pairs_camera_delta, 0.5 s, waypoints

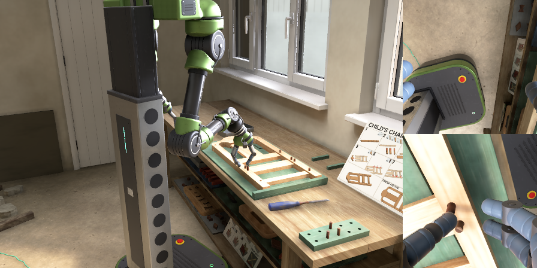R 194 133 1769, 3 95 32, -100 6 -8, 24, tips 0 -21 145, 12 20 147, -12 20 147. L -208 -38 2183, 3 95 32, 95 -13 29, 111, tips 0 65 146, 12 -63 147, -12 -63 147. Base. Camera 774, -3 -95 -32

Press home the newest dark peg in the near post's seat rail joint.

R: position x=+3 y=+7 z=+4 grip=+1 thumb thumb_x=+0 thumb_y=+0 thumb_z=+0 index index_x=+0 index_y=+1 index_z=+0 middle middle_x=+0 middle_y=+1 middle_z=+0 | L: position x=+0 y=+0 z=+0 thumb thumb_x=+0 thumb_y=+0 thumb_z=+0 index index_x=+0 index_y=+0 index_z=+0 middle middle_x=+0 middle_y=+0 middle_z=+0 | base forward=+0 left=+0 turn_left=+0.0
